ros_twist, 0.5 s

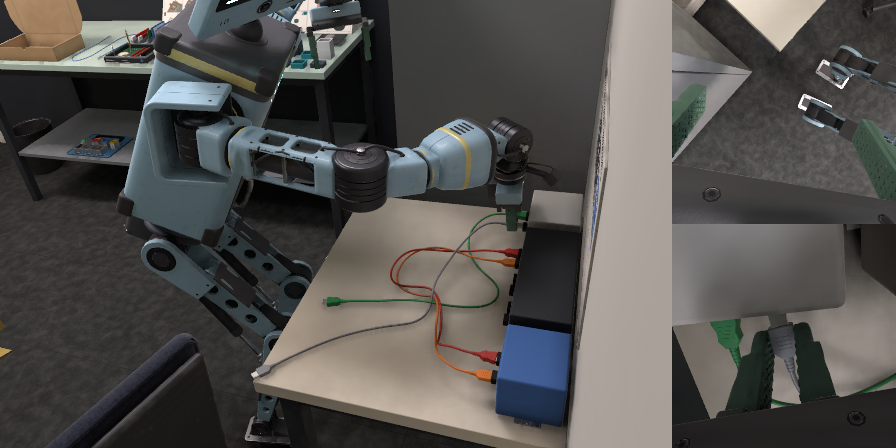R 666 -199 51, 10 11 -99, -19 -97 -13, 17. L 309 96 323, 9 -31 -95, -97 -26 0, 110. Base. Camera 483 -1289 819, -14 81 -56, 99 9 -11

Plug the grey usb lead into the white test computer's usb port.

right_twist: {linear: {x: 0.008, y: 0.005, z: -0.008}, angular: {x: -0.03, y: -0.07, z: -0.08}}
right_gripper: {position: 0.000}
left_twist: {linear: {x: 0.000, y: 0.000, z: 0.000}, angular: {x: 0.00, y: 0.00, z: 0.00}}
left_gripper: {position: 0.110}
cmd_vel: {linear: {x: 0.000, y: 0.000}, angular: {z: 0.000}}
